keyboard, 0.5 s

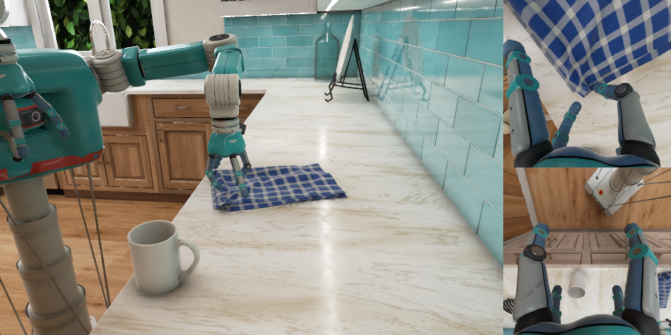R -402 168 601, 0 100 0, 81 0 58, 126, tips 0 -73 123, 72 0 123, 0 72 123, -72 0 123. L -64 338 784, 0 100 0, 91 0 41, 31, tips 0 22 123, 95 0 110, 0 -22 123, -96 0 109. Camera 401, -1 36 93, 100 3 0

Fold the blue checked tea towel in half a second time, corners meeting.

L> a13 f27 s6 q9
